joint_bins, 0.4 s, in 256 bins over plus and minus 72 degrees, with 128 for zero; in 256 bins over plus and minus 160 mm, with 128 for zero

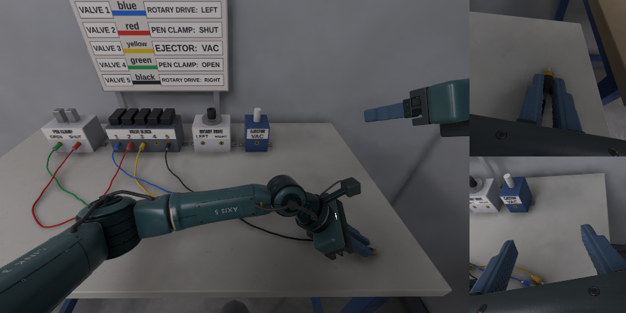R joints 86 82 -58 133 -105 66 40, 453 -271 1117, 79 22 -57, 27 -96 1, 75. L joints 62 -1 -83 84 -95 42 -29, 348 -261 870, -16 -81 -56, -98 20 -1, 12. Torso joints 344. Base. Head 0 38. Camera 116 0 1284, 79 0 -62, 0 -100 0

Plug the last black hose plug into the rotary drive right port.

128 128 128 128 128 128 128 174 134 138 129 148 96 127 177 0 128 128 128 128 128 128
